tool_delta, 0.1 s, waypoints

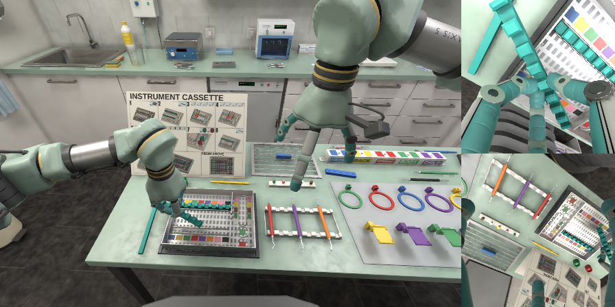R 153 276 314, 0 100 0, -100 0 0, 142, tips 0 -82 147, 71 41 147, -71 41 147. L -156 493 339, 0 100 1, 41 -1 91, 7, tips 0 19 147, 7 -4 146, -5 -5 146. Base. Head 0 40. Camera 571, 0 65 76, 100 0 0

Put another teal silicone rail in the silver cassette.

R500500500500500500500 L441505504500500463493t500482491i489511491m513516488 B500500500 E501500
